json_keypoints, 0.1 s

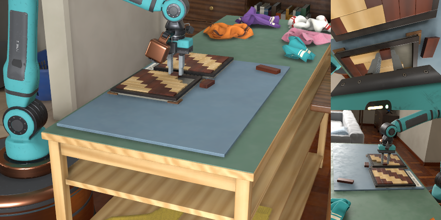R 658 -6 41, 0 0 -100, 97 -23 0, 29. Camera 938 -1744 612, -17 91 -38, 98 18 -1
{"arm": {"points": [658.7, -6.0, 161.3, 634.8, -0.2, 41.3, 682.1, -11.6, 41.3]}}

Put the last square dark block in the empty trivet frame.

{"arm": {"points": [658.6, -6.0, 161.3, 627.9, 1.4, 41.4, 688.8, -13.2, 41.3]}}
